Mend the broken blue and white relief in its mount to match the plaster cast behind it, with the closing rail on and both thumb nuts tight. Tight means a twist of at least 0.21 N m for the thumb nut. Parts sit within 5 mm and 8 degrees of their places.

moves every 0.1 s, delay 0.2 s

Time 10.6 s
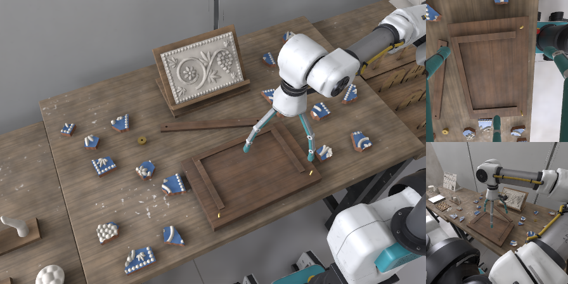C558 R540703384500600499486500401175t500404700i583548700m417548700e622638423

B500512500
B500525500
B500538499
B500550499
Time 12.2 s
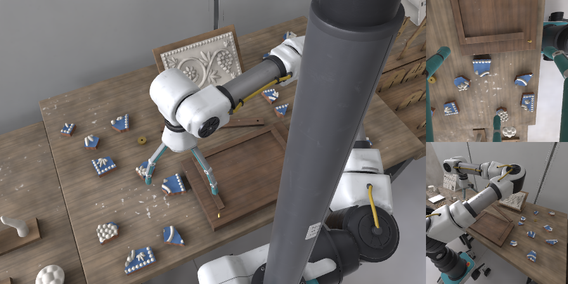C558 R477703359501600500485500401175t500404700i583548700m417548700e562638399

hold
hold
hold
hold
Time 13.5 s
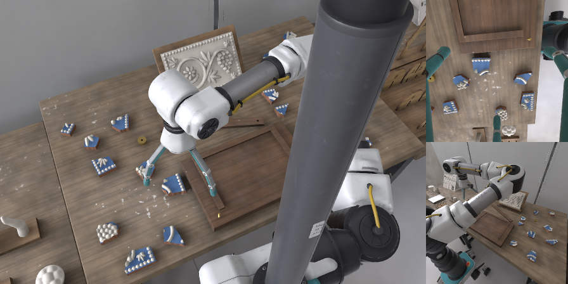C558 R476704358500600499485500401175t500404700i583548700m417548700e559638398

R461518456
R459519454e446502487
R459518455
R460517457
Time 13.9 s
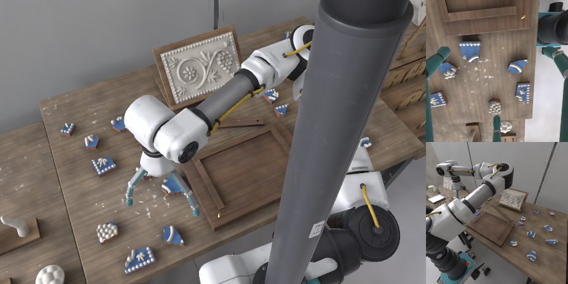C558 R465709345501600500485500401175t500404700i583548700m417548700e543638396

R464516461
R473512472
R484507483
R493503492
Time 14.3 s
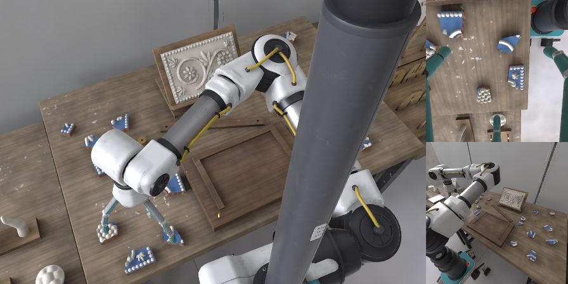C558 R452715331501600500485500401175t500404700i583548700m417548700e524639389

hold
hold
R500499499
hold
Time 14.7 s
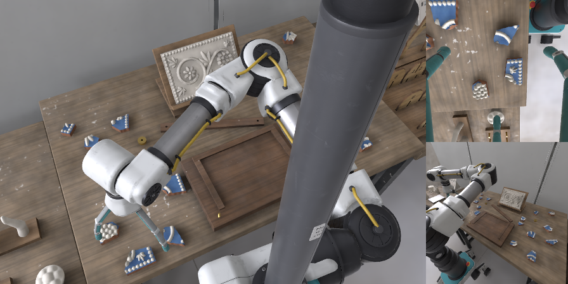C558 R449717328501600500485500401175t500404700i583548700m417548700e519640387

hold
R499499502500501500500
R497499508500502500500
R495499523500505500500
R492498538500509500500
R490497551500512500500
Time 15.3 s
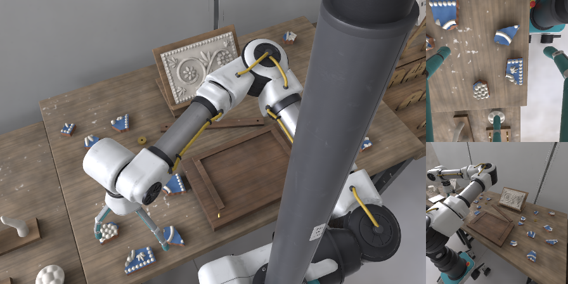C558 R449717329500600499485500401175t500404700i583548700m417548700e520640387

R490497558500514500500
R489497560501514500500e517502508
R488498561501514500500
R487498561501515500500
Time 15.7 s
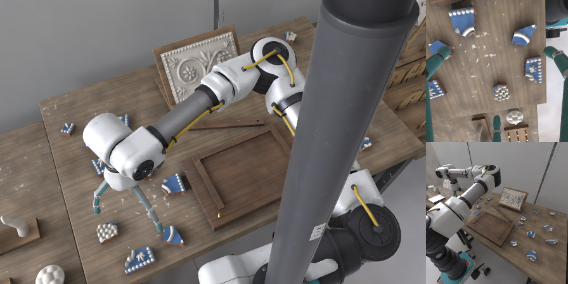C558 R446716345500600499472499404175t500404700i583548700m417548700e525642390

R488499561501515500500
R488498559501514500500e504504503
R489497552501512500500
R492498537501509500500
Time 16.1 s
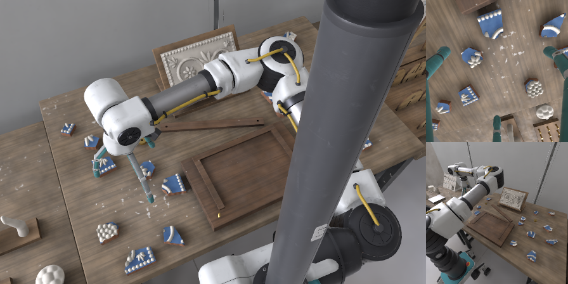C558 R441716366500600499456499410175t500404700i583548700m417548700e529643392

R495498522
R498499508501502500500
hold
hold
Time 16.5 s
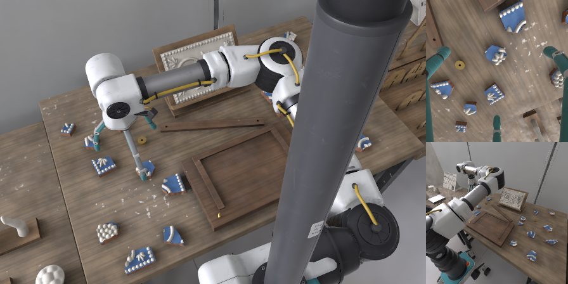C558 R438715381501600499446499416175t500404700i583548700m417548700e529644393

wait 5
R499500498
hold
hold
R498499500500501500500
